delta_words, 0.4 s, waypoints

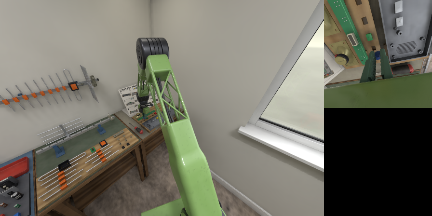R -164 667 804, 0 100 0, 72 0 -70, 13. Base. Camera 701, 0 56 83, 100 0 0

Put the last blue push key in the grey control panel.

R right 106 up 2 away 49 tipaway 0 close 5 B500500500
